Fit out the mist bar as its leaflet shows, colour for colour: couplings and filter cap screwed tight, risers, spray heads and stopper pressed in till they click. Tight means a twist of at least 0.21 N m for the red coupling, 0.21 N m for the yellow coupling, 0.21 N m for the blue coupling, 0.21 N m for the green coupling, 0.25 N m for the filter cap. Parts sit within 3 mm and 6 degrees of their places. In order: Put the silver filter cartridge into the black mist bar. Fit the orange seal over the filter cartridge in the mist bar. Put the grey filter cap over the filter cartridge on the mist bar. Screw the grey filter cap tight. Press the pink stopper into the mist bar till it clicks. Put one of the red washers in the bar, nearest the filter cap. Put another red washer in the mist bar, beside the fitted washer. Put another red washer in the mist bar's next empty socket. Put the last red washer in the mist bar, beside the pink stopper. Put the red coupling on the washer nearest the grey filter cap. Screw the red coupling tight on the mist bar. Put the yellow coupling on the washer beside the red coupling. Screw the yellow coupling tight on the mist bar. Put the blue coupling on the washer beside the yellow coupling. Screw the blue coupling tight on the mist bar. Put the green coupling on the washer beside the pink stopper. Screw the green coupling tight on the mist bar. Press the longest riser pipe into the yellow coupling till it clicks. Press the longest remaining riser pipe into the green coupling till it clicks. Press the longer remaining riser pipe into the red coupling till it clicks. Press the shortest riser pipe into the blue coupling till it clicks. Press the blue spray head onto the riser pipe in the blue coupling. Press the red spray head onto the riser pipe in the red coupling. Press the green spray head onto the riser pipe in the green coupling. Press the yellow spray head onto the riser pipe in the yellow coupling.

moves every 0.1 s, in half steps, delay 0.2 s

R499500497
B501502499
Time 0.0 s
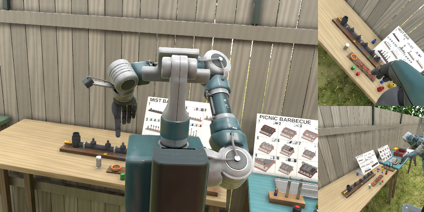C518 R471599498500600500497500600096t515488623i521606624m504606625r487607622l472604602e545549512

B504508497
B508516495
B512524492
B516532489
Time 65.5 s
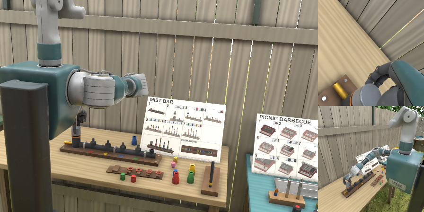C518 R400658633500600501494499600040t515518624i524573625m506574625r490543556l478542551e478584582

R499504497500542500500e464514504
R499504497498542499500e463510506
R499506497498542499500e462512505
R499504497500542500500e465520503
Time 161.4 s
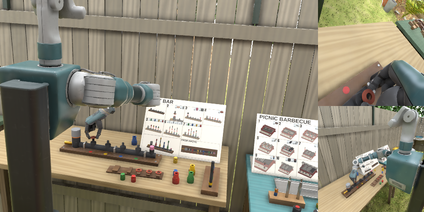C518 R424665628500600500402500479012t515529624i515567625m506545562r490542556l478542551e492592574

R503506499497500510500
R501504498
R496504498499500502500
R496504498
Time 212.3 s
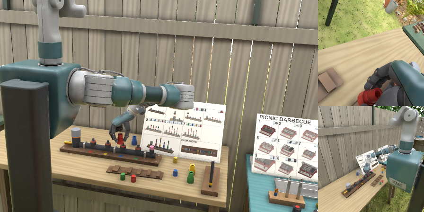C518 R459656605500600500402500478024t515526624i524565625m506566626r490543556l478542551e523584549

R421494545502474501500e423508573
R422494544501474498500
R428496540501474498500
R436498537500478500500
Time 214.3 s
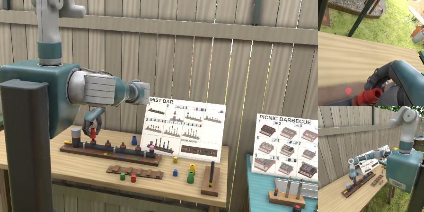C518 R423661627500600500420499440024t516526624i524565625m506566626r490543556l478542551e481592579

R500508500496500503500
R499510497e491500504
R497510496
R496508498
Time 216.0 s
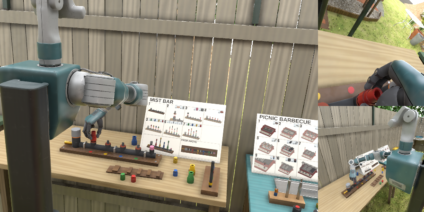C518 R424665628497600497420496440024t516527624i524565626m505566626r490543556l478542551e479594579

Rt500510498i500495499m501494498
Rm501493498
R499500497t500512497i499494498
R499502497t501513497i499493498m500492497
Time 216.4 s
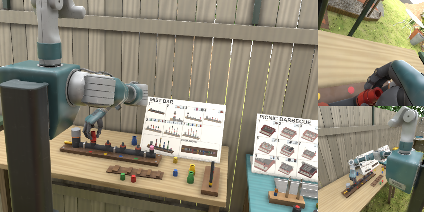C518 R424665628497600497420496440024t515527624i524565625m506567626r490543556l478542551e479594579

R499504497t501514497m499491497
R499506497
Rt501514496
Rm500491497
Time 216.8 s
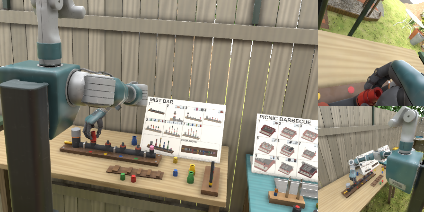C518 R424665628497600497420496440023t515527624i524564625m506567626r490543556l478542551e479594579

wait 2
R497504496500506500500t502516496i498492498m500490496
R497504496500512500500t502521494i498489497m500487495
R497504496500520500500t502522493
R498504499500526500500
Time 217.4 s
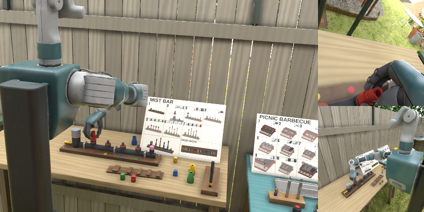C518 R424665628497600497419496442023t515527624i524564625m506566626r490543556l478542551e480594579

R498504499500534500500t503522493
R498504499500538500500
R498504499500540500500e539498481
R498504499500542500500e538494483
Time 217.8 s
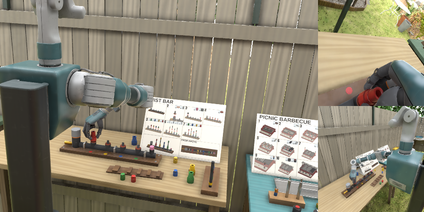C518 R424665628497600498409496459022t515528624i524564625m506566626r490543556l478542551e485595577

R498504499500542500500
R498504499500542500500
R498504499500542500500
R498504499500542500500
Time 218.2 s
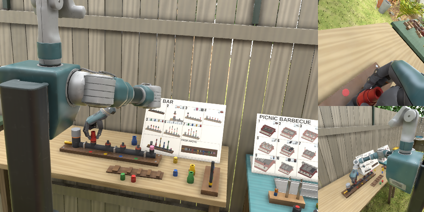C518 R424665628496600498401496487022t516528624i524564625m506566626r490543556l478542551e493593573

R498504499501540498500
R498504499501540498500e522480491
R498504499500542500500e521474495
R500504500502542501500e517470497
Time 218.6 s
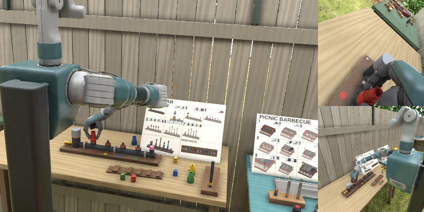C518 R424665628496600500401496515022t516528624i524564625m506566626r490543556l478542551e500592570

R500504500500540500500
R499504502500542500500
R499504502501542498500
R500504500501540498500e496468507
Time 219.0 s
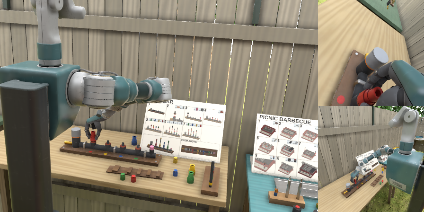C518 R423665628496600500410496543022t516528624i524564625m506566626r490543556l478542551e503585569

R500504500500540500500e508506493
R500504500500542500500
R500504500500542500500
R499504502500542500500
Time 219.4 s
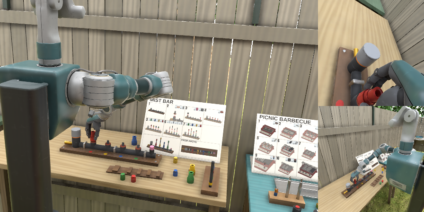C518 R423665628496600502425496566022t517527624i524564625m506566626r490543556l478542551e503579570

R499504502501542498500
R501504503501542498500
R501504503501542498500
R502504501500542500500
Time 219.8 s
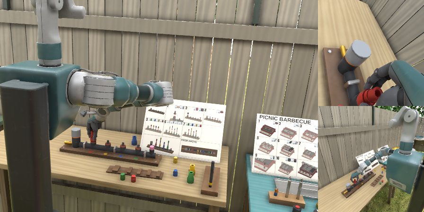C518 R423665628497600503448496585022t517527624i524564625m506566626r490543556l478542551e505588567

R502504501500542500500t499522493i498489496
R502504501501542498500e482524504
R502504501501542498500e479520507
R502504501501542498500
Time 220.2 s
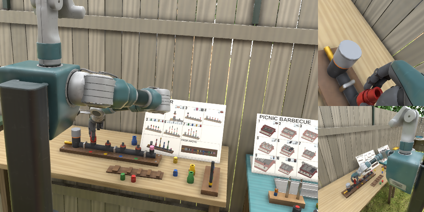C518 R423665628498600503474496597022t517527624i524564625m506565625r490543556l478542551e503595566

R502504501501542498500
R502504501501542498500
R502504501501542498500
R502502501500542500500e470516512
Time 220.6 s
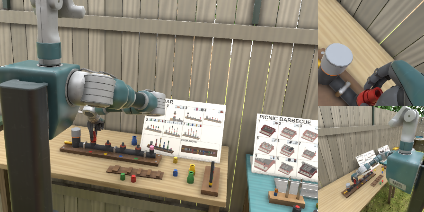C518 R423665628499600504503496600022t516527624i524563625m506565625r490543556l478542551e498600567

R502502501500542500500e469514513
R503504499501542498500e467516512
R503504499501542498500
R503504499499542497500
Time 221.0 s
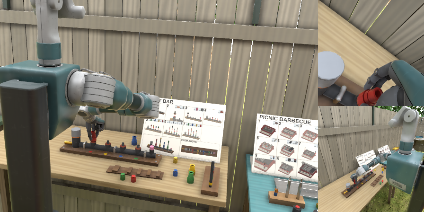C518 R423665628500600504531496595022t516527624i524563625m506565625r490543556l478542551e492603570

R503502499498542499500e463504515
R503502499501542498500e463500515
R503502499501540498500
R504502497501542498500
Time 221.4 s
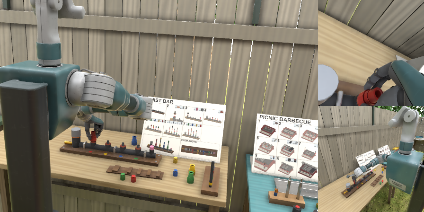C518 R423665629501600503557497582022t516527624i524563625m506565625r490543556l478542551e485606572

R504502497500542500500
R504502497500542500500
R504502497498542499500
R504502497499540497500
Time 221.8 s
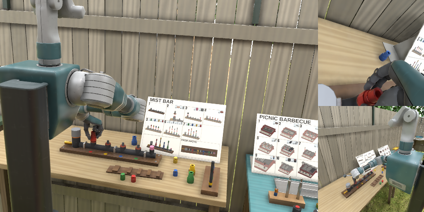C518 R423665629502600503578496563022t516527624i524563625m506565625r490543556l478542551e478608574

R504504497501538498500e466506505
R504502497501534498500
R504502497500526500500
R504502497498516499500
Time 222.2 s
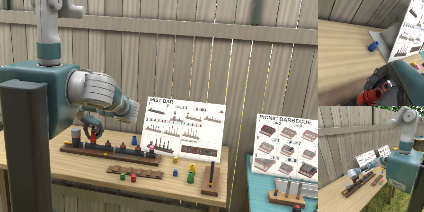C518 R424665629503600503592496539022t515526624i524563625m506565625r490543556l478542551e470611574

R504502497498508499500i498491497m500489496
R504502497501504498500
hold
hold
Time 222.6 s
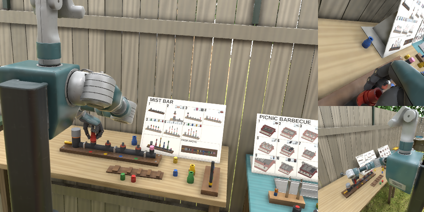C518 R424665629503600502595496530022t515526624i524563625m507565625r490543556l478542551e467611575

Rt501518495i499493498m499492497
Rt500506499i500498499m500497499
Rt500499500i500501500m500501500
Rt500499500i500502500
R502502496t500499500i500502500m500502500
Rt500499500i500503500m500503500
Rt500496499i500506500m500507500r500499501l500499501
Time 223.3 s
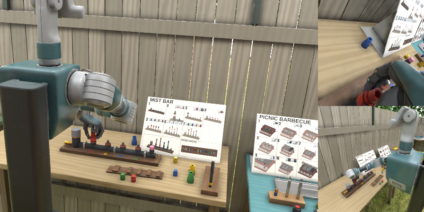C518 R424665629504600502595496530026t516524624i524564625m507566626r490543556l478542551e467612575

Rt499497500i500506501m500505500r500499502
Rr500498506l501498505
Rt499500500i500503500r500499504l501499503
Rt500502500r500498507l501499506
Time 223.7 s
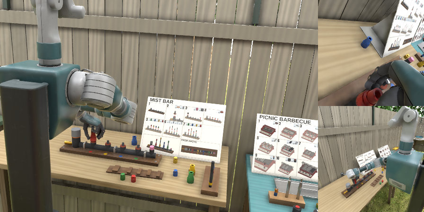C518 R424666628504600502596496529035t516520624i524569625m507572626r490542557l478541552e467612575

Rr500499505
Rl500499504
Rr500500502l500500502
hold
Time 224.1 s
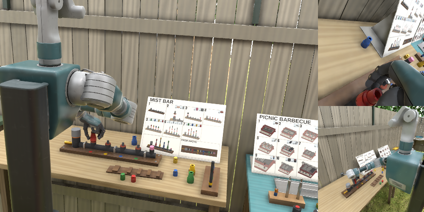C518 R424666628504600502595496529036t515521624i524572625m507572626r490540564l479539557e467612575

R498500499499498502500
R499498497497486505500
R501498494496472507500
R501498494496450504500
R499498497499432502500e563478496
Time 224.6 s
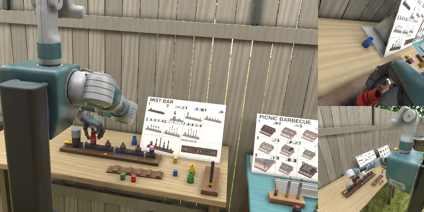C518 R424666628502600501594497533036t515521624i524572625m507572626r490540566l479539559e468612574

R498498499500416500500e575468493
R499500497500406500500e581464485
R499500497500402500500e585462478
R499498497500400500500e582462474
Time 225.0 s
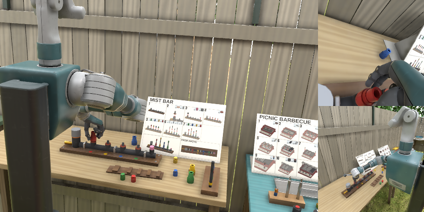C518 R424666628500600500570500571036t515521624i524572625m507572626r490540566l479539559e480608573

R498500499499400502500e574462472
R498500499499402502500e566456475
R498498499501402503500e553450484
R496498498499404502500e537444494
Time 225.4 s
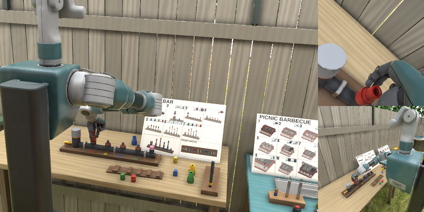C518 R424666628501600499507501600036t515521624i524572625m507572626r490540566l479539559e497600569

R497498501499418502500e516436508
R497498501501434503500e501432516
R497498501501442503500e490440520
R499498502500446500500e487460516
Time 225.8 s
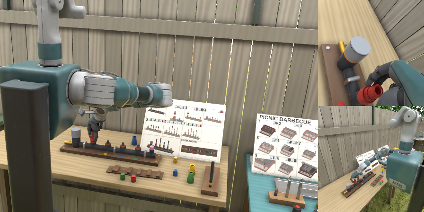C518 R424666627501600499444501583036t515521624i524573625m507572626r490540566l479539559e504588567

R499498502500448500500
R498498499500448500500e497532496
R496498498502448501500e500564487
R497500496500438500500e488588487
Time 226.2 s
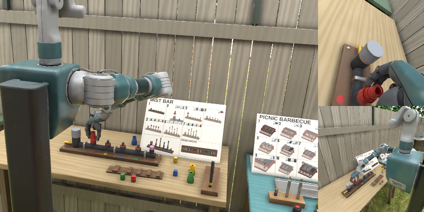C518 R425666628501600500416501555036t515521624i524573625m507572626r490540566l479539559e502580571

R499500497500422500500e465576503
R496500498500408500500e441548524
R496498500500402500500e422520539
R495500497500400500500e407506547
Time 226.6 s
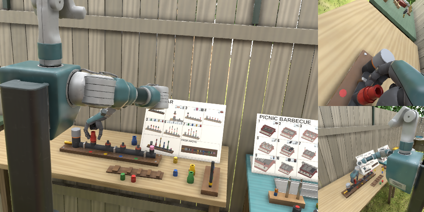C518 R425666628501600500401501513036t515521624i524573625m507572626r490540566l479539559e500594569

R496498498500400500500e396496546
R499498497501412498500e399492541
R501498498501432498500e419492528
R501498498501458498500
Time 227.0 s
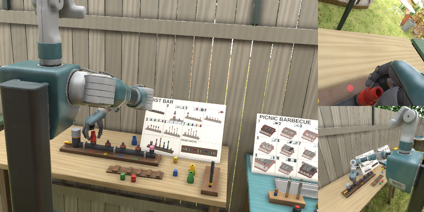C518 R424666628499600500416499446036t515521624i524573625m507572626r490540566l479539559e482596577

hold
hold
hold
hold
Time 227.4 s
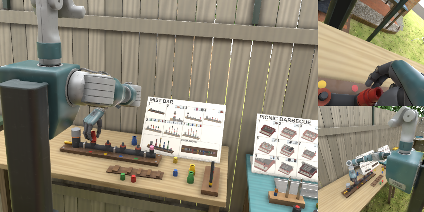C518 R424665628499600500438499421036t515521624i524573625m507572626r490540566l479539559e472595581

Rt500505500i500497501m500494500
hold
Rt500505500i500496500m500494500
Rt500504500i500494500m500500499
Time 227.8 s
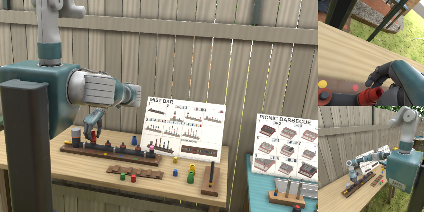C518 R424665628499600500438500421032t515523624i524571625m507570626r490540566l479539559e472595581

Rt500504500i500494500
Rt500499500i500495500
Rt500503499i499497499m499496499
Rt501513497i498493498m499491498r500500498l500500498
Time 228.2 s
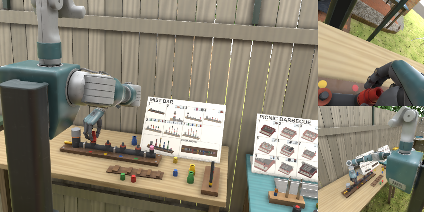C518 R424665628500600500438500421026t515527625i524566626m507570625r490540566l479539559e472595581

Rt501519494i498491497m499490497r500500497
Rl501500497
Rt501518494i499490497m500490497r500500497
R496500498500502500500r500500497l501501498
R496500498500506500500t502519495l500500498
R499498497501514498500t501519494i498490497m500489496r500500497l500500498
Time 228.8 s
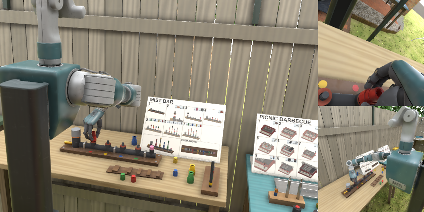C518 R424665628500600500438500421023t515529624i524565625m506568625r490540563l479539557e472595581

R499498497501524498500t502522493i498488497m499488496l500500498
R498500499500532500500r500501497l500501498
R498500499500536500500t503524492i498487496m499487495l500501498
R496500498500540500500r500501498l500501498
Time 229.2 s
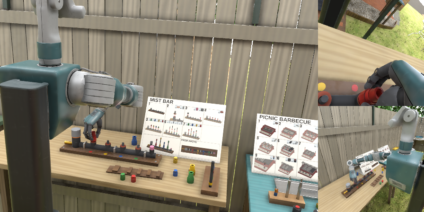C518 R424665628500600500431500428023t515529624i524565625m507568625r490540560l479540554e475596580

R496500498500542500500r500501498e541500485
R498500499500542500500t502524491l500501499
R497500501500540500500r500501499l500501499
R497500501502540501500
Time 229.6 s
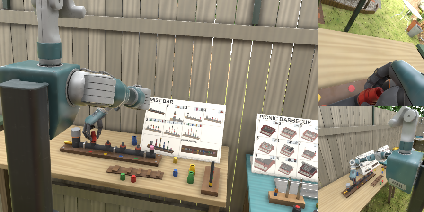C518 R424666628500600500414500449022t515529624i524565625m506568625r490541557l478541552e483597577

R497500501502540501500
R497500501500540500500
R497500501500542500500e532492485
R497500501501542498500
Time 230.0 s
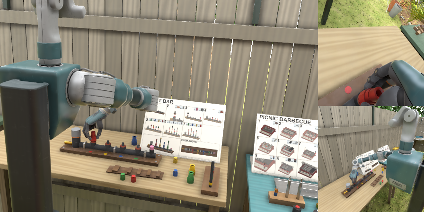C518 R424666628500600500403500476022t515529624i524565626m506568625r490542556l478542551e491597573

R497500501503540499500
R499500502502540501500
R499500502500542500500
R499500502501542498500
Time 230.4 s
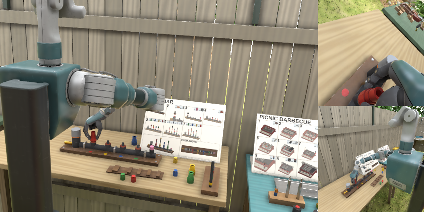C518 R424666627500600500400500505022t516529624i524565625m506568625r490542556l478542551e498595570

R499500502501540498500
R499500502503540499500e514474498
R498500504500540500500
R500500504500540500500
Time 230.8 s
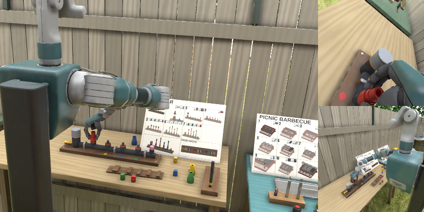C518 R424666627500600500406500533022t516529624i524565625m506568625r490542556l478542551e502592567

R500500504501542498500
R501500503501542498500
R501500503501542498500t500525491m500489496r499501500
R501502503501540498500
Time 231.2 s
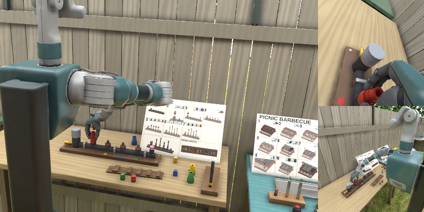C518 R423666627499600499419500559022t516529624i524565625m506567625r490542556l478542551e504588568

R501500503501542498500
R503500504501542498500
R503502504501542498500
R503502504502542496500
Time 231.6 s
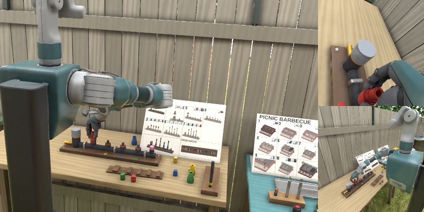C518 R423666627499600499439500579022t515529624i524564625m507567625r489543556l478542551e505591566

R503502504502542496500
R503502504501542498500e484520505
R503502504501542498500
R504502504499542497500
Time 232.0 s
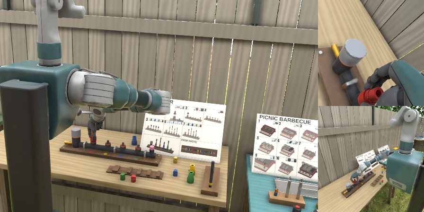C518 R423666628499600500464500593022t515529624i524564625m507567625r489543556l478542551e503598565

R504502504499542497500
R504502504499542497500
R505502503502542496500
R505502503500542496500e470514512
